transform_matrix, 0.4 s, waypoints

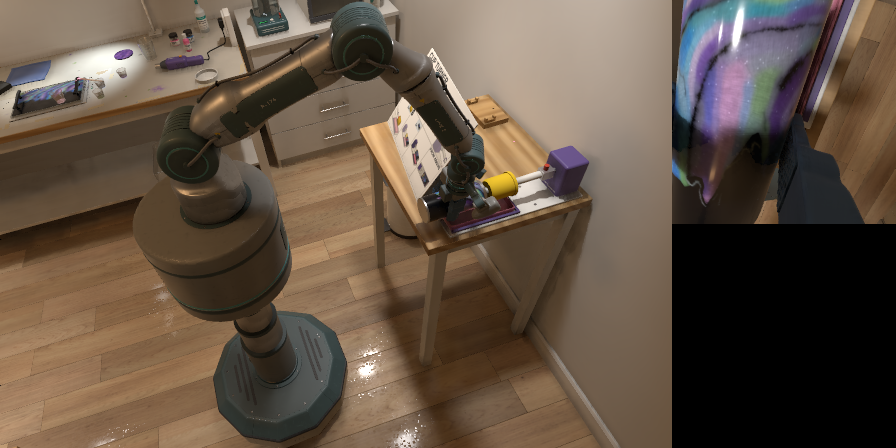R 617 -124 909, 3 14 -99, -4 -99 -14, 75. Base. Camera 124 -820 1843, 15 64 -75, 94 -34 -10
matrix: 0.999 -0.044 0.025 0.617 -0.047 -0.989 0.140 -0.124 0.019 -0.141 -0.990 0.909; gripper: 0.075
base: 0.000 0.000 0.000

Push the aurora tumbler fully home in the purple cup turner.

matrix: 0.999 -0.043 0.027 0.628 -0.047 -0.989 0.142 -0.125 0.021 -0.143 -0.989 0.911; gripper: 0.065
